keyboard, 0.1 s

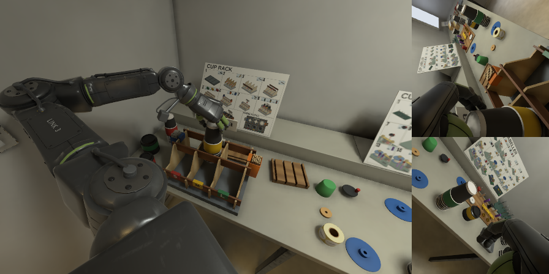R 527 301 -206, 30 94 -17, 50 0 87, 71, tips 15 4 125, 24 90 126, 6 90 126, -9 40 66, -22 39 60. L 26 355 447, 18 91 38, -91 0 42, 48, tips 15 -15 124, 24 -78 125, 6 -78 125, -11 -43 56, -22 -42 51. Base. Head 55 42. Camera 612, 0 67 74, 100 0 0

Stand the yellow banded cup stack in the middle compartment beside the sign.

L> f9 x15
